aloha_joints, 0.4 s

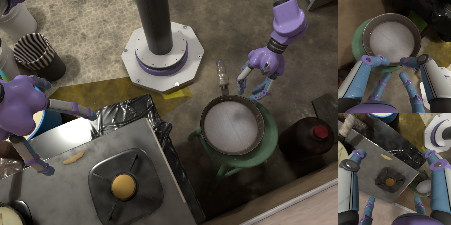R joints 35 7 75 131 142 33, 663 -322 869, 0 0 -100, 0 100 0, 195, tips 0 -110 179, 109 0 179, 0 109 179, -109 0 179. L joints 8 13 54 68 -57 80, 561 283 533, 39 -42 -82, 0 -89 46, 47, tips 0 34 178, 33 0 178, 0 -32 178, -33 0 178. Camera 889 -21 1411, -33 -1 -94, 20 98 -8
[0.137, 0.220, 0.949, 1.189, -0.996, 1.398, 0.24, 0.000, 0.034, 0.178, 0.033, 0.000, 0.178, 0.000, -0.032, 0.178, -0.033, 0.000, 0.178, 0.607, 0.126, 1.308, 2.285, 2.475, 0.570, 1.00, 0.000, -0.110, 0.179, 0.109, 0.000, 0.179, 0.000, 0.109, 0.179, -0.109, 0.000, 0.179]

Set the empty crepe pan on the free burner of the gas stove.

[0.154, 0.214, 0.914, 1.193, -0.984, 1.373, 0.25, 0.000, 0.035, 0.179, 0.035, 0.000, 0.179, 0.000, -0.034, 0.179, -0.035, 0.000, 0.179, 0.607, 0.127, 1.307, 2.287, 2.474, 0.571, 1.00, 0.000, -0.110, 0.179, 0.109, 0.000, 0.179, 0.000, 0.109, 0.179, -0.109, 0.000, 0.179]
